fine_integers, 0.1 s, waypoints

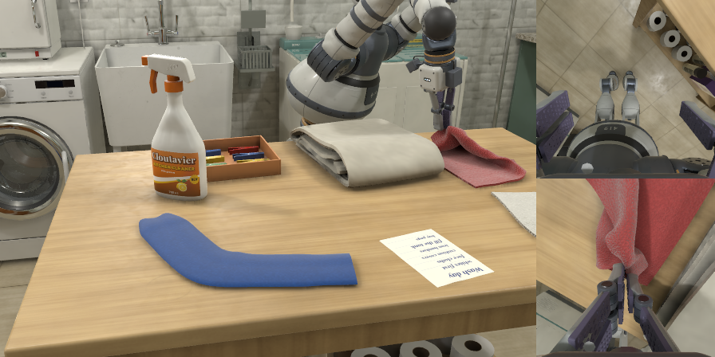R 416 -369 925, 6 22 -97, -31 -92 -23, 2. L 277 -48 1061, 0 0 -100, 0 -100 0, 120. Camera 773 -1603 1296, -52 76 -39, 83 56 0
41591,-36874,92549,-28762,4744,-374,211,27728,-4783,106141,31414,6,-1,12000

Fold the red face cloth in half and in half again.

41480,-36706,92349,-27939,9431,-675,0,27718,-4788,106153,31413,6,6,12000
